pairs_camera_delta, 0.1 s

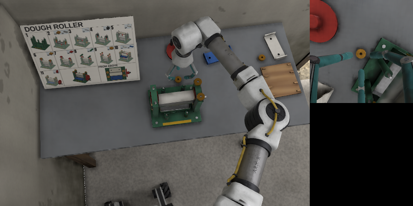R 102 -121 1208, 1 32 95, 8 94 -32, 43, tips 0 -28 200, 24 14 200, -24 14 200. Base. Camera 1179, 0 -31 -95

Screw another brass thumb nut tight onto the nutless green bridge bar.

position x=+1 y=+3 z=+12 rotation rx=+0.3 ry=-0.1 rz=+0.2 grip=+1 thumb thumb_x=+0 thumb_y=+0 thumb_z=+0 index index_x=+0 index_y=+0 index_z=+0 middle middle_x=+0 middle_y=+1 middle_z=+0 | base forward=+0 left=+0 turn_left=+0.0
